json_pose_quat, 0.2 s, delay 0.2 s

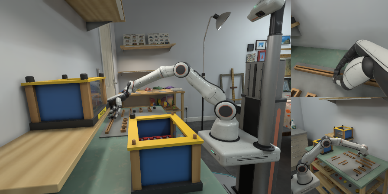R 770 -160 46, 6 65 -76, 100 -4 4, 6, tips 22 46 176, 22 83 178, 9 64 90, -14 59 81, -31 59 73. Base. Camera 599 813 342, -7 -98 -18, -100 8 -5
{"arm": {"position": [0.770, -0.160, 0.046], "rotation": [0.226, -0.674, -0.653, -0.261], "gripper": 0.006, "thumb": [0.022, 0.046, 0.176], "index": [0.022, 0.083, 0.178], "middle": [0.009, 0.064, 0.090], "ring": [-0.014, 0.059, 0.081], "little": [-0.031, 0.059, 0.073]}, "base": [0.000, 0.000, 0.000]}

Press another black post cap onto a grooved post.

{"arm": {"position": [0.770, -0.159, 0.054], "gripper": 0.000, "thumb": [0.023, 0.057, 0.173], "index": [0.024, 0.073, 0.175], "middle": [0.009, 0.063, 0.089], "ring": [-0.015, 0.060, 0.080], "little": [-0.031, 0.060, 0.072]}}
